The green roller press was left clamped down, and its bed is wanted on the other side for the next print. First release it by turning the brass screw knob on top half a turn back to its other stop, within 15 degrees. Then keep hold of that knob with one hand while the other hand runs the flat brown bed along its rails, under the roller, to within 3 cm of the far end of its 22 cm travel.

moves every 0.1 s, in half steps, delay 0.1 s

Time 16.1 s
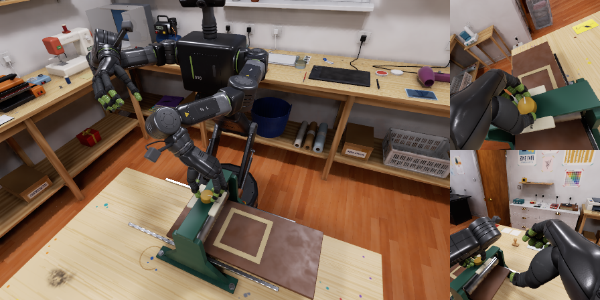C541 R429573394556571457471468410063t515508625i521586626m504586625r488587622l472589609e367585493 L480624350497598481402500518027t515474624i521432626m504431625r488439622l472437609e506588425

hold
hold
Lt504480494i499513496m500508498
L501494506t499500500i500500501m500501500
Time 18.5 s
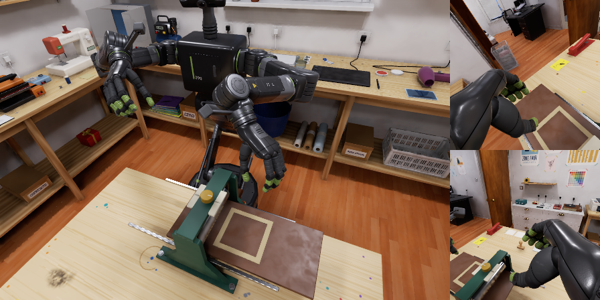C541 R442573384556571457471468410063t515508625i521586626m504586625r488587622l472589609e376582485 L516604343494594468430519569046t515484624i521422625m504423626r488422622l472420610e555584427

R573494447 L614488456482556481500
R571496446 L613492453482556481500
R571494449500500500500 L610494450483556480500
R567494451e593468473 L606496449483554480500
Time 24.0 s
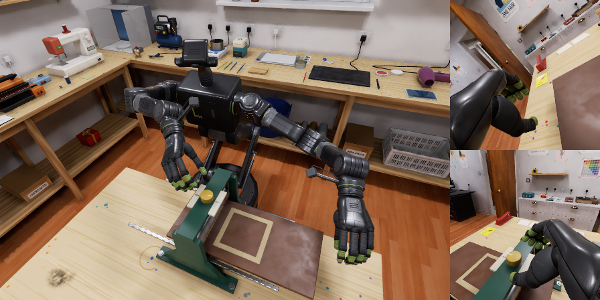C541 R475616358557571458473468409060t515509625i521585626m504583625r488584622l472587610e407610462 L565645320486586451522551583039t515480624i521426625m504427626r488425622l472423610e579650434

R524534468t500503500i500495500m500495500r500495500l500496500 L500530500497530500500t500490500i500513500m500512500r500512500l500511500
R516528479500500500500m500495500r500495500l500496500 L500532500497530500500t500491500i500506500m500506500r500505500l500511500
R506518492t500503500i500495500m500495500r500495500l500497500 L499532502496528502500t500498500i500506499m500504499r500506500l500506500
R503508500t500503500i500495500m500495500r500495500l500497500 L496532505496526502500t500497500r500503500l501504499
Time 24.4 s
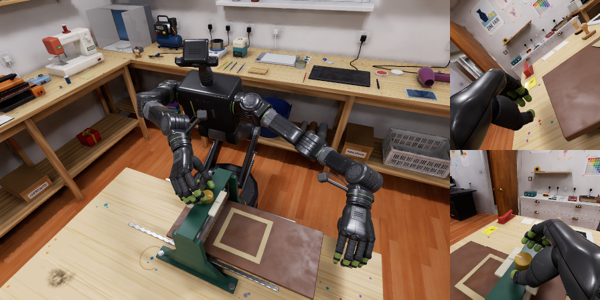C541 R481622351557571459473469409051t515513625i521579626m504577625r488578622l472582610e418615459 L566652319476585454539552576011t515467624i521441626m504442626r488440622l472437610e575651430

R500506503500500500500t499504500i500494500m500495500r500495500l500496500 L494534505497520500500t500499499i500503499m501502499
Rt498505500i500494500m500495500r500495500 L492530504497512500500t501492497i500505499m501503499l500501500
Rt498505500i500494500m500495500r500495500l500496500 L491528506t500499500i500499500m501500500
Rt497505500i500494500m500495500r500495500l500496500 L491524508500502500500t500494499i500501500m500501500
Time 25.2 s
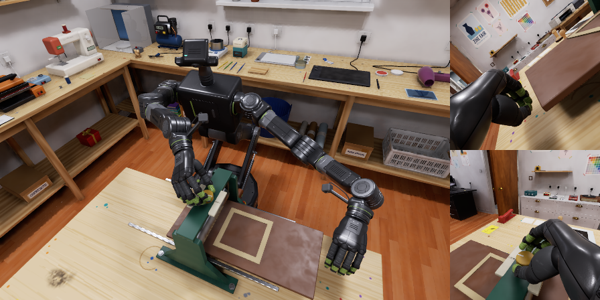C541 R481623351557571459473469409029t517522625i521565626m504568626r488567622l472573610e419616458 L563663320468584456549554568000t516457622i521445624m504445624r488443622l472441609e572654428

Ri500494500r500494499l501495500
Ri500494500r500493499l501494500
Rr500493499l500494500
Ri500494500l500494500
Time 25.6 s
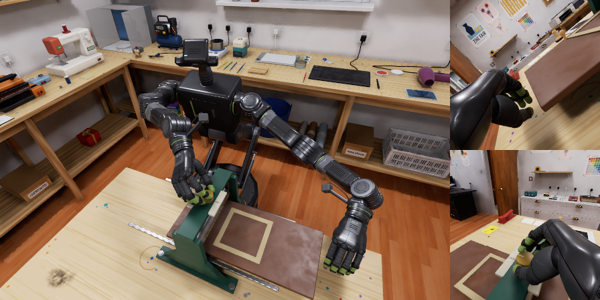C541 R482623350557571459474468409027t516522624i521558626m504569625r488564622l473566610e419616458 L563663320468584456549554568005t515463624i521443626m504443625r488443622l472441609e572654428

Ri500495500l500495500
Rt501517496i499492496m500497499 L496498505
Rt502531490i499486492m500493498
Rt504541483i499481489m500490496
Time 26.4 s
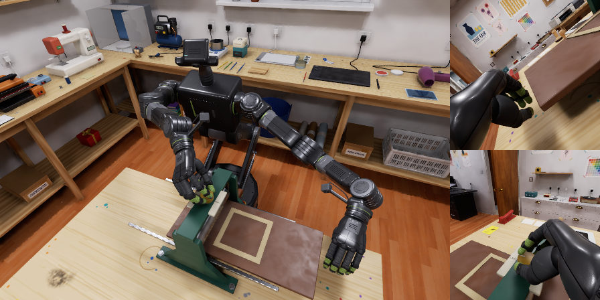C541 R482623351556571459474468409020t515526624i520554625m503568624r488562622l473559609e419616458 L563663320468584456549554568005t515463624i521443626m504443625r488443622l472441609e572655428

Ri498480490m501488496 L494496505
L488494509500502500500
L479492514501504498500
L470492517501508498500
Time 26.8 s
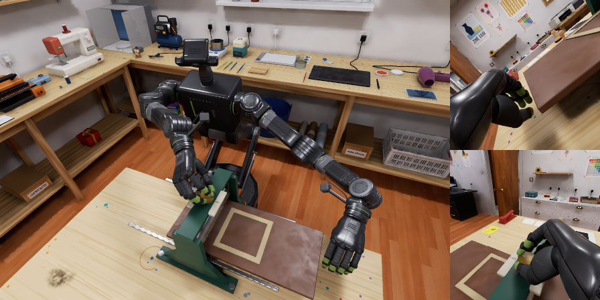C541 R482623351557571459474468409018t515527624i521551625m504569625r487562622l473558609e419616459 L562663321468584456549554568005t515463624i521443626m504443625r488443622l472441609e573655429

L459496521502510497500
R493504502503500500500 L445496523505514496500
L430496530506516495500i501500500
R494504505502498497500t504538484i499483491r502494498 L419494531505520494500
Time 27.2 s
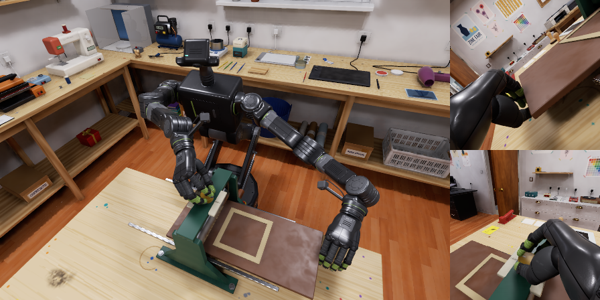C541 R482623350556572459474468409018t516526624i521550624m504568624r487561621l473558609e418615458 L559662323468585459552552567005t515463624i519442626m504443625r488443622l472441609e574656430

R492504507 L419494531503520492500i503501500
R491504506 L420494530503518492500i504501500
L419496531502518494500
R491504506500498500500 L419496531502520494500i505499500
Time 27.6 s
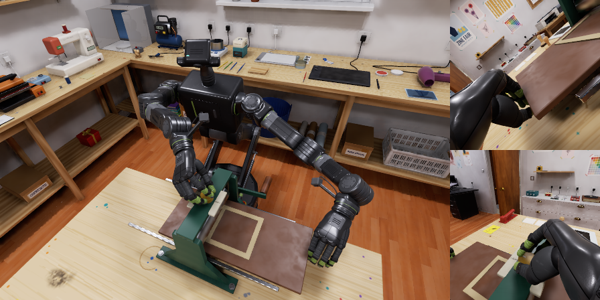C541 R482623350557572460475469408017t516526624i520550624m504567624r487561621l473558609e417615458 L552662326467588465557548566004t515463624i518445625m504443625r488443622l472441609e574657430

L418496533502520491500i505498501
L416496535503520490500i505496501
R490504507501500498500t502537484r501495498 L419496537503520490500
R489502504 L429496534503518490500i504493502e495502494
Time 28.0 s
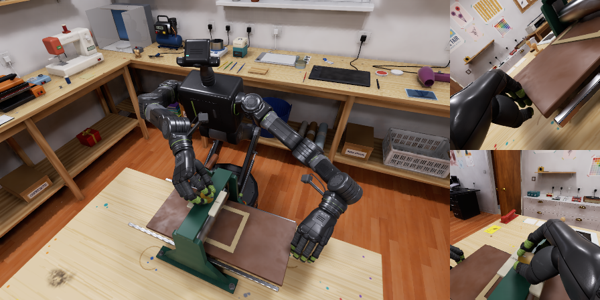C541 R482623350558571460476468408017t517527624i521551625m504568624r488561621l473558609e417616458 L540662330467589470564545562003t515463624i520448624m504443625r488443622l472441609e573658429

R489502504 L436498532500518493500i504492502e496502495
L433498532501518496500i504491502
R491502506501500498500 L426498535500518497500i504491503
R491502506501498498500t501537484m501488496r501496499 L422498537500518497500i504489503
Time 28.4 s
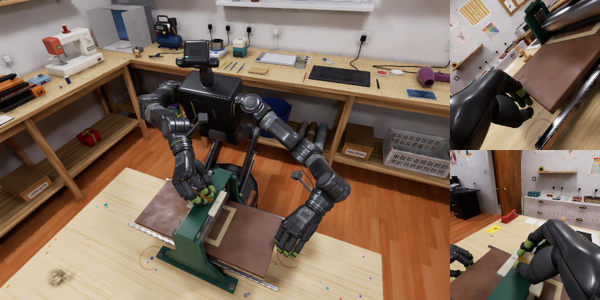C541 R482623350558571461476468408017t517527624i520551624m504568624r488561621l474558609e417616458 L532662334468591474570541558003t515464624i521448623m504443625r488443622l472441609e572658429

L424498538498520496500i504487504
L425498539498520496500i505486504
R492502507 L424498538498518496500i505485504
R494502505500498500500 L424498538498518496500i506484504
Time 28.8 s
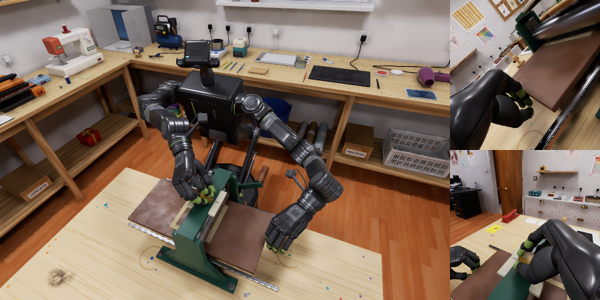C541 R483623350558571462477469408017t517527624i520551624m504568624r488561621l473557608e417616458 L525662337466591477574541554002t515464624i520449624m504443625r488443622l472441609e571659428

R491502506 L424498538495518496500i506483504
R491502506t500536484i499483491l499500501 L434498535495516496500i506483504
L450498527497514498500i505483503
L465496516
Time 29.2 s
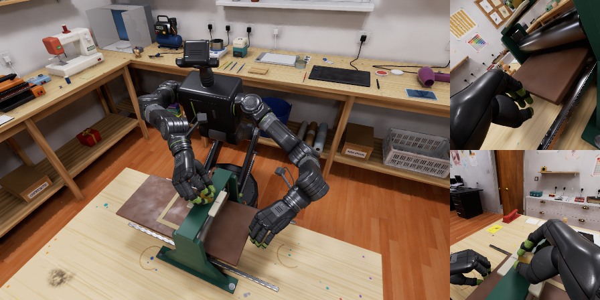C541 R482623351559572462479468408017t517528624i521551625m505568625r488562621l474557609e418617458 L514662342464591479578541547005t515464624i523444625m504443625r488443622l472441609e570661427

R489502504 L476496512498506499500i503488502
R492502504t499536484i498484492m500487495 L483496510i502487503
R489502504 L483496510
Li503488502
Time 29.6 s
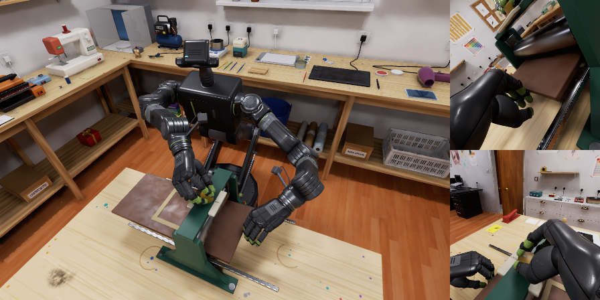C541 R482623351558572462479468408016t517528624i521550624m505568625r488562621l474557609e419617458 L512662343464591480580541544006t515463624i523442626m504443625r488443622l472441609e569661427

R489504504 Li502489502
hold
Li501489502
R496498505500500500500
Li501490502
hold
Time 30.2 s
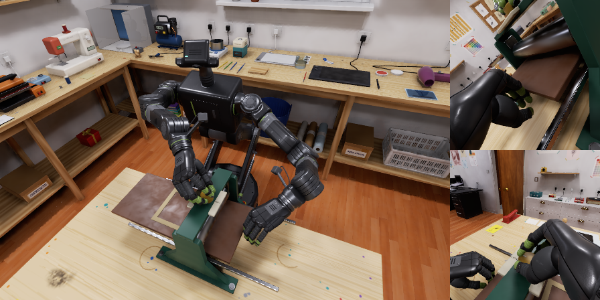C541 R483623351558572462479468408016t516528624i521550624m504568625r488562621l473557609e419617458 L511662343464591480580541544005t515463624i521442626m504443625r488443622l472441609e569661427

Rt499535484i499485492m501486495l501499499
R498498506500500500500
hold
Ri498492496r501494498l499501501
Ri498494497m500485494r501493498l499501501
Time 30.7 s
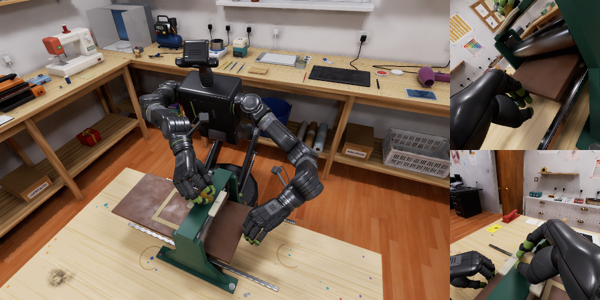C541 R483623351557572462479468408014t515529623i522546622m505569625r487563621l473556608e419617458 L511662343464591480580541544005t515463624i521443626m504443625r488443622l472441609e569661427

Rt499532488i499494498m500487495r501494498 Lt500501500i502488502m500499500r500499500l500499500
R490500503500500497500t500515496i500497499m500494498r501496499 L492496504t500506500i502482501m500493500r500493500l500493500
R486502502501500496500t501500500i501500500m501500500r501499500l501499499 L499496502t500512500i502474499m500488500r500488500l501491500
R486502502t501499500i501502500m500501500r501500500l500501499 L511490496t500516500i501469498m500486500r500484500l501488500
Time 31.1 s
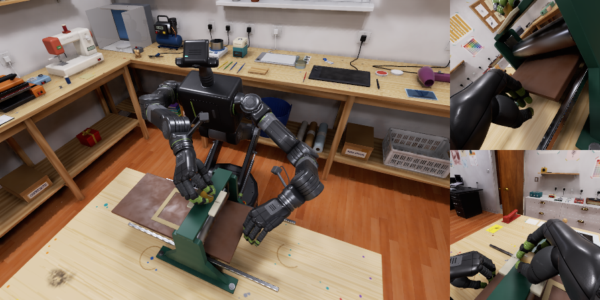C541 R483623351558572462479467408013t514529624i521545623m504569625r487564622l473558609e419617458 L511662343464591480580541544008t515465624i521442625m504442625r488441622l472439609e569661427

R486500502t500498500i501503500m500501500r500501500l500502500 L522484491i501469497m500488500r500490500l501490500
R489498502501502498500i500503500m500502500r500502500l499503500 L532474491i501477498m500493500r500494500l500491500
R490494503t499497499i500504500m500504500r500504500l500504500 L542466491
R487486508t499493500i500517501m500509500r500509500l499511501 L545456494i500508502
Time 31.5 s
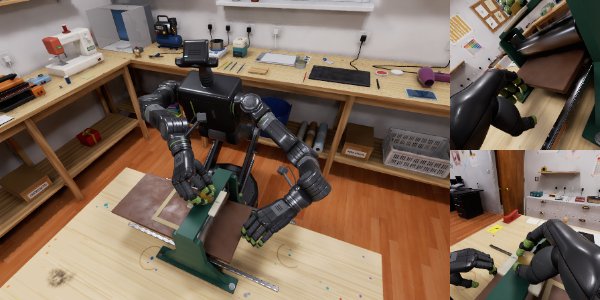C541 R482623351559571462479469408021t516525624i523550623m505571625r487565622l473559609e419617458 L516660341464591480580541543047t514480624i522410623m504426625r488426622l473425610e568659426

R484478515t498487500i499530501m500514500r500514500l499518501 L538450499i499516503
R480468527t498482500i499530502m499516500r500516500l498521501 L535446504i499517502
R474460541t499489500m499510500l500517500 L531444508
R465456554t500496500m500503500l501509499e438458523 L527444510e495482496
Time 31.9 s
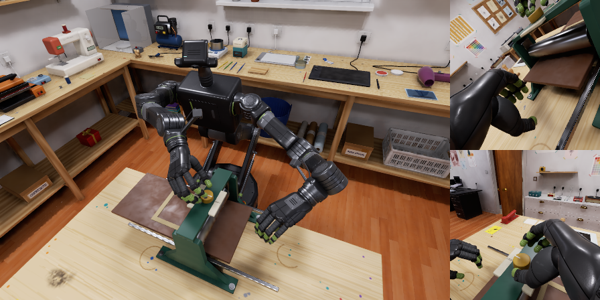C541 R479620353559571462478469408054t515512624i522577625m505585626r487579622l472577610e415615459 L524650340464591480580541543043t514481624i521421625m504425625r488426622l473423610e568653424

R459460561t501502500m500498500l501504499e430454530 L523442510e494464491
R456466562m500496500e432464531 L517448508
R457468563m500496500e434474531 L511450508
R466482552e449488524 L506470509
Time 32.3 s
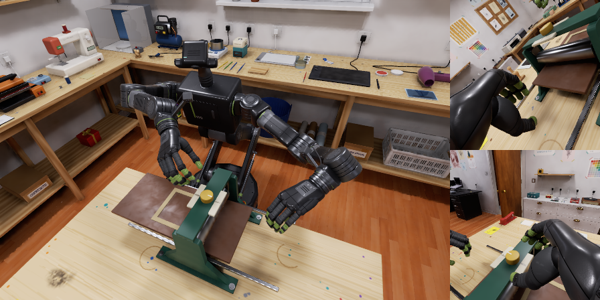C541 R471611363559571461478468408062t515509624i521584625m504587626r487585622l473587609e400606465 L530639341464591480580541543041t514481624i521425625m504425625r488426622l473423610e567646423

R475488536e467492518 L504478505
R487492520e486494509 L502486504
L500492503
hold
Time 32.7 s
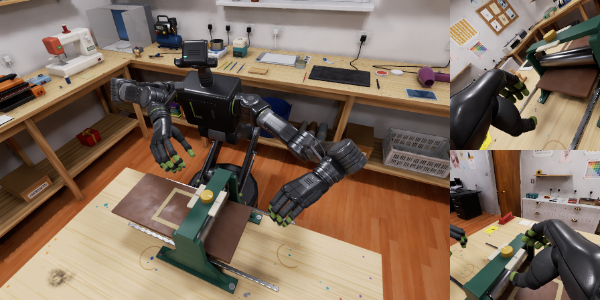C541 R466609371559571462478469408060t515509624i521584625m504585626r487585622l473587609e391603470 L531634342464591480580541543041t514481624i521425625m504425625r488426622l473423610e567644422

R499496504
hold
hold
hold
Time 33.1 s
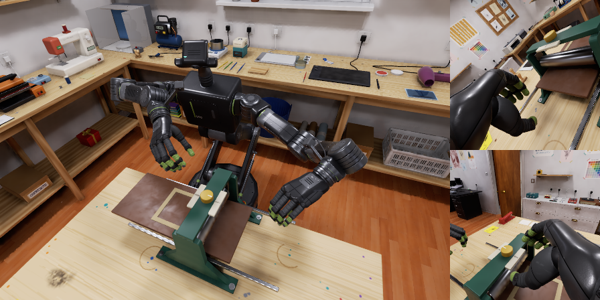C541 R466609371559571462478469408060t515509624i521584625m504585626r487585622l473587609e391603470 L531634342464591480580541543041t514481624i521425625m504425625r488426622l473423610e567644422

hold
hold
hold
hold
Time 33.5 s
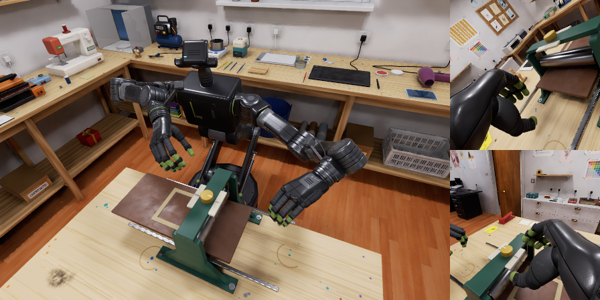C541 R466609371559571462478469408060t515509624i521584625m504585626r487585622l473587609e391603470 L531634342464591480580541543041t514481624i521425625m504425625r488426622l473423610e567644422

done
